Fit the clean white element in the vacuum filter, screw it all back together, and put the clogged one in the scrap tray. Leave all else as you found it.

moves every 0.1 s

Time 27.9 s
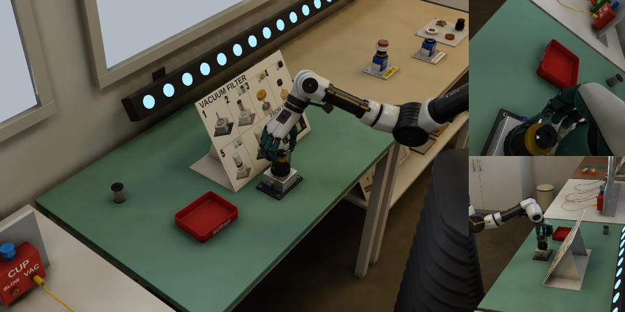C538 R537761582501600501418501443062t515508625i521585626m504585625r488585622l472587610e626726567

R500499497500557501500
R500498497500557500500
R500498498500557500500
R500499498501557500500
R500500498501559499500
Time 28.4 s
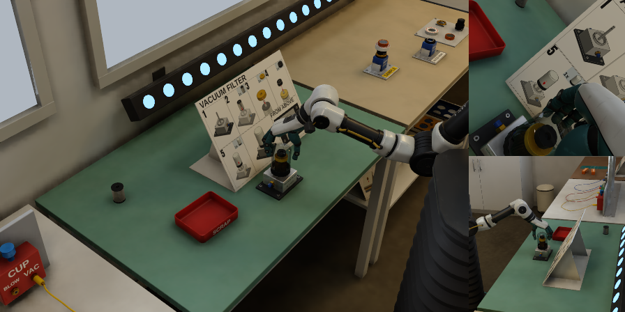C538 R537761582500600499408500539062t515508625i522585626m504585625r488586622l472587610e631735546

R499499498501561499500
R499499498501562499500
R499499498501561499500
R499498498501561499500
R499498499501561498500
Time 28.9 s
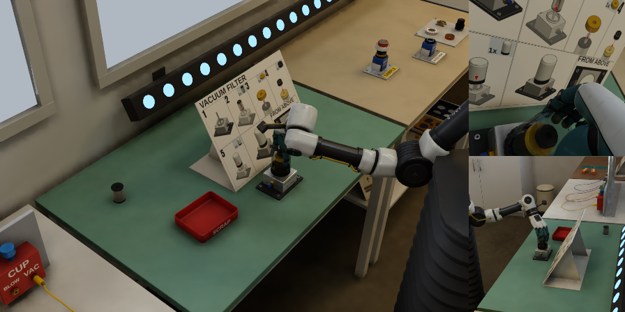C538 R537761582499600499491501600062t515508625i522585626m504585625r488586622l472587610e614728532

R500498499500558498500
R500497499500555499500
R501496499500543499500t500511500i499489500m500490500r500489500l501490500
R501496499500524499500t500504500i499499500m500499500r500494500l501495500
R502497498500509499500t500510499i500497499m500498499r500495500l500496499
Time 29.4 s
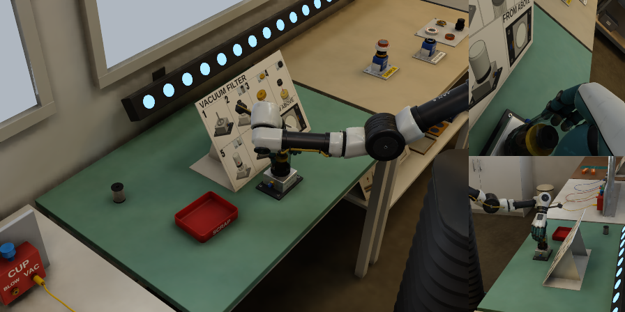C538 R536761582500600500567500574053t515513625i521581626m504581626r488579622l473580610e596711537

Rt501514498i500495499m500498499
Rt501517497i500491499m500495499
hold
Rt500518497i499486499m500491499r500496500l500496500
R502498499500489500500
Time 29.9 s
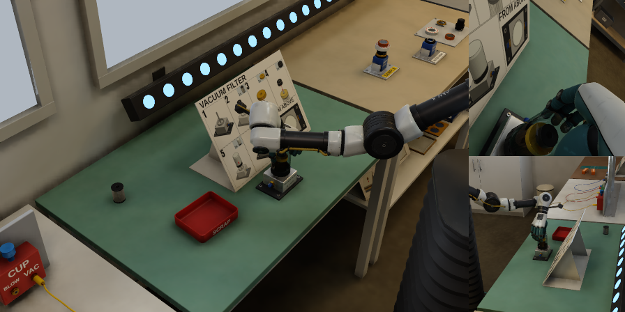C538 R536761582500600500567500574050t516516624i522582625m504582625r488577622l472579609e595710537

R502498499500471500500m500491499
R502498498500454500500
R502498498500445500500
R502498498500442500500
R502498499500440501500
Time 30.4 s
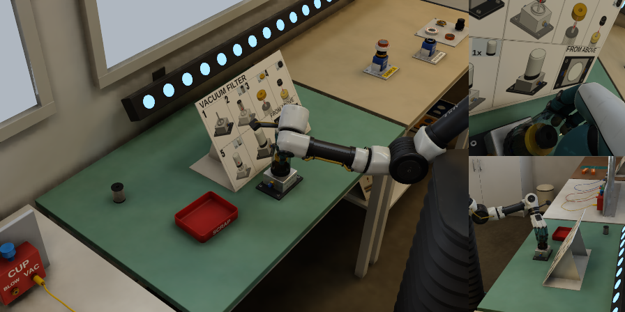C538 R537761582501600499487501599050t516516624i521581626m503581625r488575622l472577609e612727532

R502498499500439501500
R502498499500438501500
R501498499500439500500
R501498500500440501500
R501498500500441501500t498519497
